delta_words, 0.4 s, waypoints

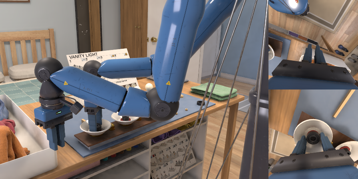R -151 444 917, 0 100 0, 21 0 98, 50. L -230 388 674, 0 100 0, -62 0 -79, 14. Base. Camera 1319, 0 31 95, 100 0 0

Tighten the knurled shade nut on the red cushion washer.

R right 1 ccw 2 close 40 B500500500
